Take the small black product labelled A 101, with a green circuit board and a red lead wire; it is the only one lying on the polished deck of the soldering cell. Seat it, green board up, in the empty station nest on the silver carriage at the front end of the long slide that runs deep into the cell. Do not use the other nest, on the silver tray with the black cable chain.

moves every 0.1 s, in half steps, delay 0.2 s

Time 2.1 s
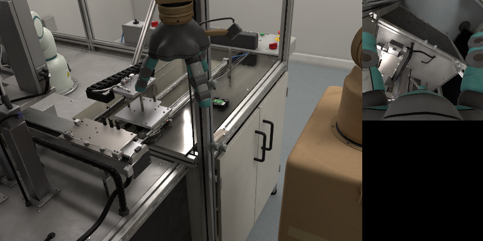C534 R489578401500600500447500415133t500420620i570540620m430540620e587483407

hold
R506502504t500504500i497498500m503498500
R511504513t500507500i494496500m506496500
R524508529t500510500i491495500m509495500
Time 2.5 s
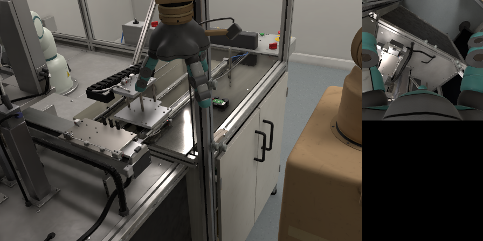C534 R489579401500600500447500415133t500420620i569540620m431540620e587483407

R540514546t500503501i495497502m505497502
R555522561t500514503i482490503m518490503
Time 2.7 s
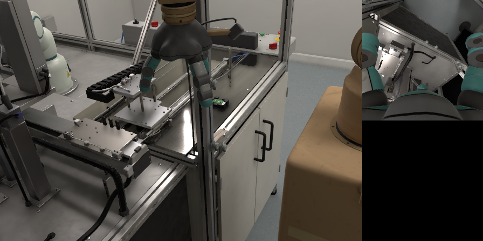C534 R491580404500600500447500415126t500426620i564537620m436537620e589483407

R566526572t500501499i500500499m500500499
R570528580t500501499i500500498m500500498
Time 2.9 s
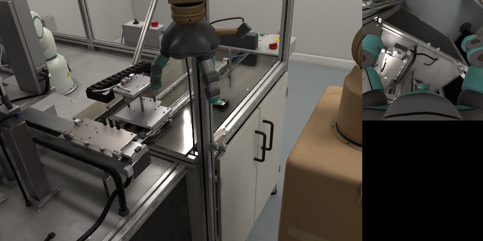C534 R499583412500600499447499415112t500432622i557533622m443533622e594483406

R572528582i504502498m496502498
R570528584t500511501i486492500m514492500
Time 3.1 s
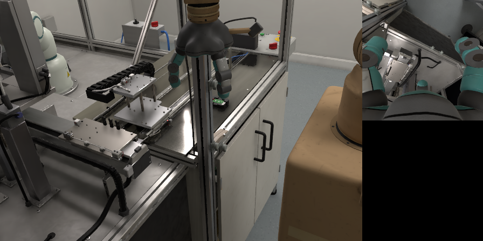C534 R504585419500600499447499415112t500432621i557533621m443533621e598484405

R568530584t500500499i502501499m498501499
R566532584t500505500i494497500m506497500
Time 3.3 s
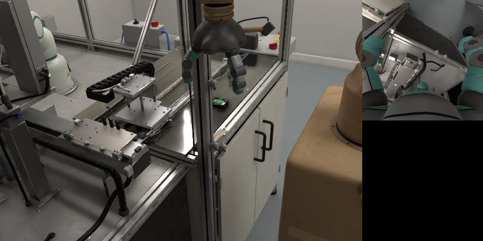C534 R512588427499600499447499415113t500432620i557533621m443533621e602484403

R565532586504500498500t500494498i508505498m492505498
R561534587t500496499
